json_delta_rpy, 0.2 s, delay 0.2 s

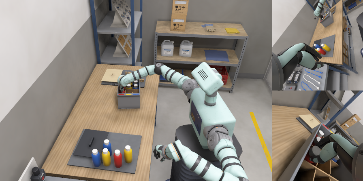R 505 -599 137, 10 -10 -99, -19 -98 8, 25, tips 12 15 105, 18 53 106, 4 53 106. L 363 280 341, 5 -4 -100, -50 86 -6, 12, tips 12 -27 105, 17 -52 105, 4 -51 106. Base. Camera 554 993 1307, -8 -80 -60, -99 11 -1

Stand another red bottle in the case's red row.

{"right": {"grip": 0.12}}
